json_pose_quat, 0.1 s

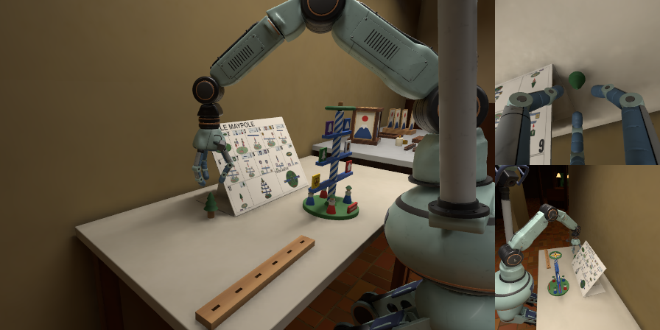R 472 286 124, 0 0 -100, 77 64 0, 49, tips 0 -33 146, 28 16 146, -28 16 146. Base. Camera -170 825 393, 65 -71 -26, -73 -68 2
{"arm": {"position": [0.472, 0.286, 0.124], "rotation": [0.001, -0.422, -0.907, -0.001], "gripper": 0.049, "thumb": [0.000, -0.033, 0.146], "index": [0.028, 0.016, 0.146], "middle": [-0.028, 0.016, 0.146]}, "base": [0.000, 0.000, 0.000]}

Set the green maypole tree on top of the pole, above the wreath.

{"arm": {"position": [0.473, 0.286, 0.080], "rotation": [0.000, -0.422, -0.906, -0.002], "gripper": 0.050, "index": [0.029, 0.016, 0.146], "middle": [-0.029, 0.016, 0.146]}}
